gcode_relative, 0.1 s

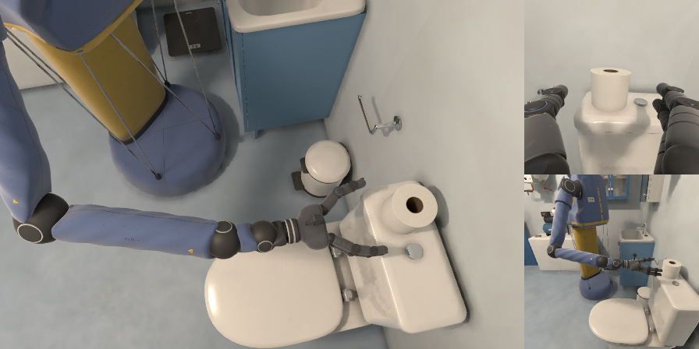R 911 -82 875, 71 70 -1, 70 -71 0, 151, tips 0 -87 177, 15 86 178, -15 86 178. Camera 807 -406 1791, -18 28 -94, 83 55 1

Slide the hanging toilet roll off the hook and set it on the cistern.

G91 G1 X-10.7 Y-10.2 Z8.5 A0.0 B0.0 C0.0 S151.8
